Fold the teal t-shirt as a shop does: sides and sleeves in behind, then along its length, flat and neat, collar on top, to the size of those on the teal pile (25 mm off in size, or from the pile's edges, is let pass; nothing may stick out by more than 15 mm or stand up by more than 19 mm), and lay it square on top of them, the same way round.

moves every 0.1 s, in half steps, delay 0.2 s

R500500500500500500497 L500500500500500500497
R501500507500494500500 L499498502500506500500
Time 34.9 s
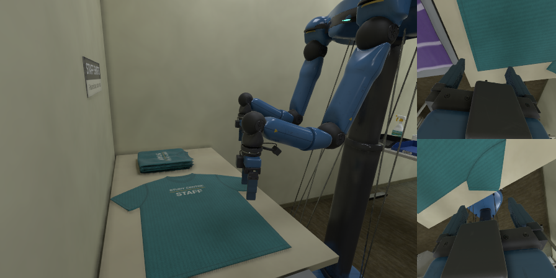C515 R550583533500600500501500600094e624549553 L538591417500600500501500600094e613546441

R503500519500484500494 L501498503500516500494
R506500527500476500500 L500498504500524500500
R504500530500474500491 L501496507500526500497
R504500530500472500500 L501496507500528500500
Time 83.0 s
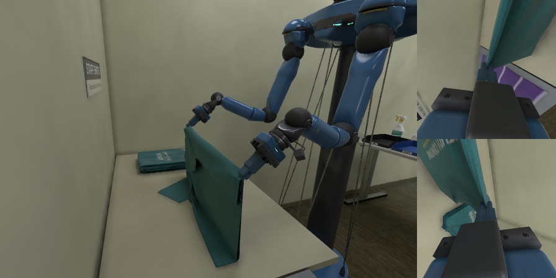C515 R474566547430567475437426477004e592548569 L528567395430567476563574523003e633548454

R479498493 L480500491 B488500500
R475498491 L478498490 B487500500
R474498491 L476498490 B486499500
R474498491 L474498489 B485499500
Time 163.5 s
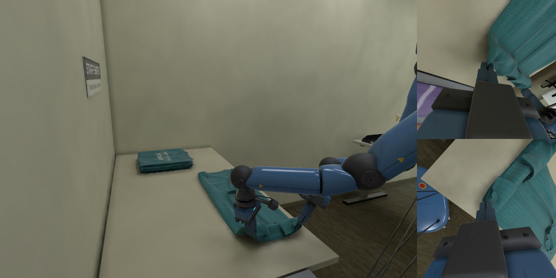C515 R594629431459590485411464528003e697573456 L543629413524596512556477579004e604554381

R495480517487526501500 L495480517497472497500
R495480517485526500500 L495480517499472497500
R495480517483524499500 L495480517499472497500
R495482517486524498500 L496480520499472497500
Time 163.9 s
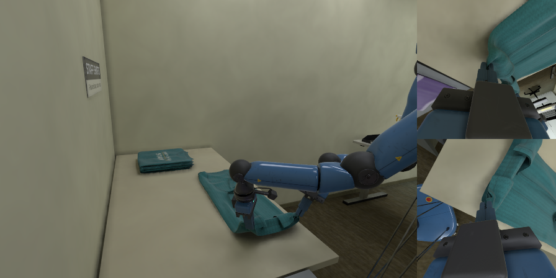C515 R593624435455588484419467548003e698573457 L542625417523596514538478590004e603554382

R495482517486526498500 L493478521499472497500
R496480520485526500500 L493480521499472497500
R495478522485524500500 L493478521501472498500
R492476523485524500500 L492476523501472498500
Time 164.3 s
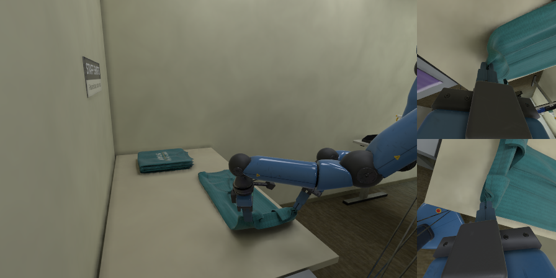C515 R591620439453586482430475567003e699573457 L541620421521596518517478596004e603553383

R489474526485524500500 L491474525499472497500
R490472528485524500500 L490472528499472497500
R489468530485522500500 L486468531501474498500
R487464536487520501500 L485464535503478499500
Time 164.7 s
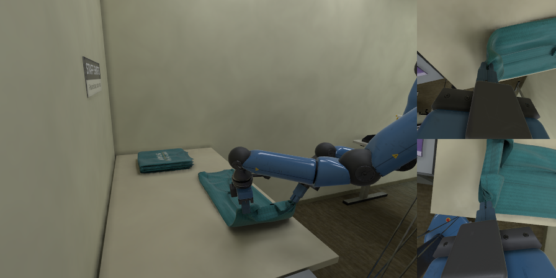C515 R590615444449584481444484581003e699573458 L539615426519596522495479598004e602553384

R484456543488518502500 L486454542504482500500
R483446549488514502500 L483444549506482502500
R481442555490512502500 L481442555506484502500
R480444557490512502500 L478444556506486501500
